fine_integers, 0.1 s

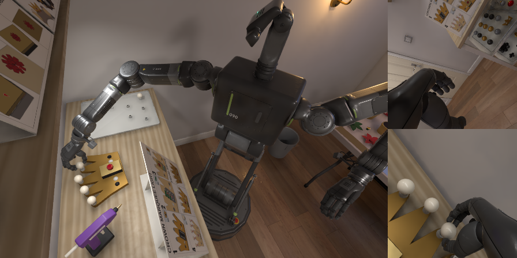R 491 -587 64, 0 0 -100, 96 -26 0, 29, tips 15 23 125, 24 68 126, 6 66 126, -10 41 66, -22 39 59. L 113 434 162, 36 27 -89, -77 63 -11, 60, tips 15 -9 124, 21 -84 125, 4 -84 125, -12 -85 122, -27 -84 111. Base. Camera 632 90 896, -58 -31 -75, -53 85 5
49137,-58714,6410,24968,19048,19,2943,1490,2286,12468,2397,6818,12556,608,6640,12588,-980,4057,6580,-2154,3878,5921,11326,43409,16205,-11806,24101,1256,6006,1535,-930,12436,2098,-8447,12544,413,-8424,12513,-1241,-8513,12160,-2662,-8356,11069,0,0,0

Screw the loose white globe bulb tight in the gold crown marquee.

49143,-58777,6398,25655,18106,38,1244,1593,4056,12027,2306,6002,12366,608,6158,12289,-980,4057,6280,-2054,3978,5721,11312,43374,16222,-11812,24112,1246,6003,1545,-901,12437,2096,-8412,12555,409,-8404,12485,-1244,-8581,12159,-2751,-8684,10918,9,12,-3
